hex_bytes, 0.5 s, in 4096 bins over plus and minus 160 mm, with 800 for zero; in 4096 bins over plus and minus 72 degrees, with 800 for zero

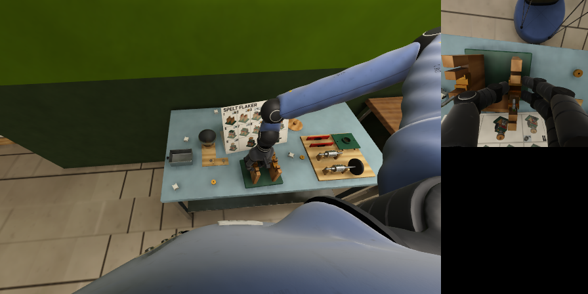R 182 765 378, 0 100 0, -99 0 -13, 20, tips 0 -21 177, 15 22 178, -15 22 177. Base. Camera 897, 0 84 54, 100 0 0

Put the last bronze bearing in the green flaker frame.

8097FD870800800800F69800800800800800800800800800800800800
